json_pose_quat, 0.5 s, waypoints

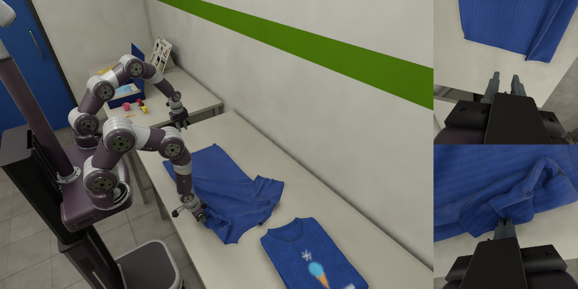R 375 -236 17, 25 -3 -97, -1 -100 3, 4. L 521 263 191, 9 2 -100, -100 0 -9, 28. Base. Camera 112 -907 1034, 37 69 -63, 86 -51 -5
{"right": {"position": [0.375, -0.236, 0.017], "rotation": [0.017, 0.992, -0.002, 0.128], "gripper": 0.004}, "left": {"position": [0.521, 0.263, 0.191], "rotation": [0.037, -0.707, 0.706, -0.026], "gripper": 0.028}, "base": [0.000, 0.000, 0.000]}

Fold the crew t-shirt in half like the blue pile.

{"right": {"position": [0.377, -0.236, 0.019], "rotation": [0.004, 0.995, 0.002, 0.104], "gripper": 0.000}, "left": {"position": [0.522, 0.263, 0.191]}}
